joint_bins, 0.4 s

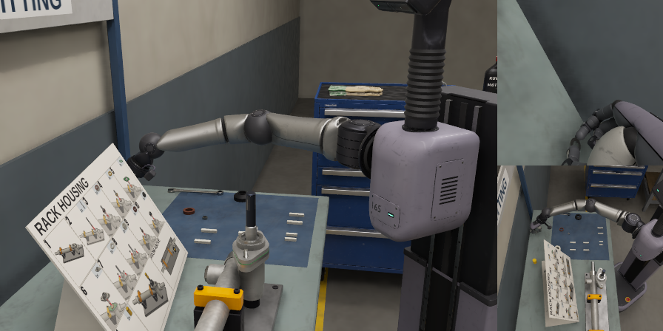R joints 92 71 71 47 -74 -41 -7, 535 -582 9, 0 0 -100, 94 -34 0, 4, tips 15 26 90, 15 49 91, 5 37 60, -8 34 53. Torso joints 731. Base. Camera 782 759 572, -41 -86 -31, -90 43 -1

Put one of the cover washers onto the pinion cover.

133 128 128 128 126 124 129 0 128 128 128 128 128 128 128 128 126 128 128 127 128 128 128 128
